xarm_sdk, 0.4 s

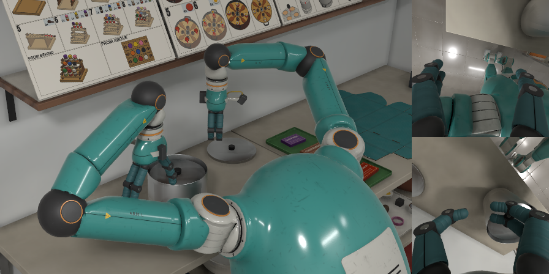R 430 -112 236, -1 1 -100, -70 71 2, 35, tips 0 -29 131, 12 23 130, -12 23 130. L 245 264 296, 0 0 -100, 17 -99 0, 126, tips 0 75 145, 12 -74 147, -12 -74 147. Base. Camera -752 1033 1110, 64 -60 -47, -68 -73 1
right.set_servo_cartesian([430.1, -111.9, 235.6, 178.9, 0.0, -135.4])
right.set_gripper_position(233)
right.move_thumb(0.0, -28.7, 131.1)
right.move_index(11.5, 23.3, 130.0)
right.move_middle(-11.5, 22.9, 130.2)
left.set_servo_cartesian([244.6, 264.2, 296.1, -179.9, -0.1, 9.6])
left.set_gripper_position(850)
left.move_thumb(0.0, 75.1, 145.4)
left.move_index(11.5, -74.1, 146.5)
left.move_middle(-11.5, -74.1, 146.5)
base.move(0.0, 0.0, 0.0)

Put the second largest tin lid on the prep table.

right.set_servo_cartesian([430.3, -32.0, 240.1, 179.5, -0.2, -134.9])
right.set_gripper_position(215)
right.move_thumb(0.0, -24.9, 129.5)
right.move_index(11.5, 23.7, 130.4)
right.move_middle(-11.5, 24.7, 130.4)
left.set_servo_cartesian([244.6, 264.2, 296.3, -180.0, -0.1, 9.6])
base.move(0.1, 0.0, 0.0)
